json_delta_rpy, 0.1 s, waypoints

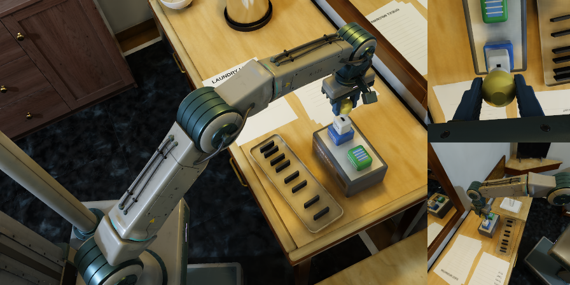R 597 391 232, 0 0 -100, -91 -41 0, 36. Camera 431 -236 1152, -15 51 -85, 99 1 -17

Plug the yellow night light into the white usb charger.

{"arm": {"position": {"x": 0.8, "y": 0.9, "z": -6.7}, "rotation": {"roll": 0.1, "pitch": -0.1, "yaw": -0.1}, "grip": 0.24}}
